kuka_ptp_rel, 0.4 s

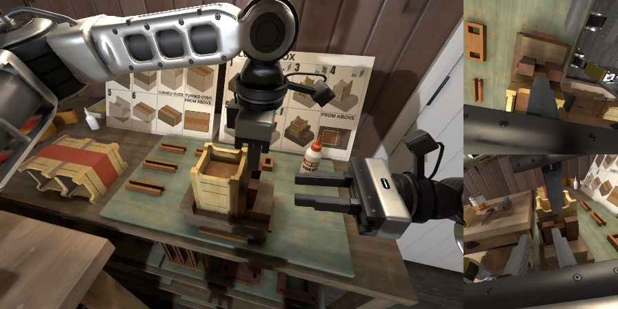R joints 15 33 -15 124 103 -68 133, 344 -42 175, 0 98 -18, 100 0 1, 33. L joints 98 24 -83 106 100 -98 -6, 380 44 181, 0 0 -100, -100 -1 0, 0. Torso joints 431. Base. Head 14 42. Camera 121 20 431, 72 18 -67, 24 -97 0

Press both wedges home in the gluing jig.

L: PTP_REL {A1 0.44, A2 3.42, A3 -0.31, A4 1.97, A5 0.52, A6 0.06, A7 -1.43}
L: GRIP(0.1)
